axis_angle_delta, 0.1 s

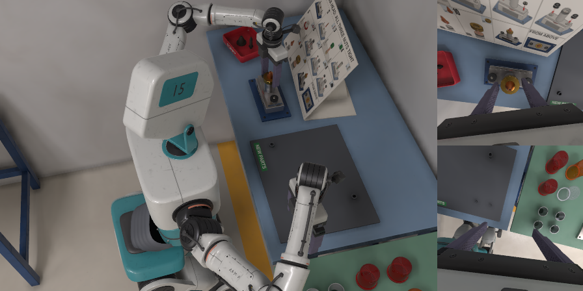R 320 -300 173, 0 0 -100, 0 -100 0, 128. L 474 313 107, 0 0 -100, 17 -99 0, 64. Base. Camera -43 -844 1425, 15 57 -81, 95 -32 -4

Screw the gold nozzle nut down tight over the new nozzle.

right position: 0.0 0.0 0.0
left rotation: 0.00 0.00 1.00 27.5
base: 0.0 0.0 0.0
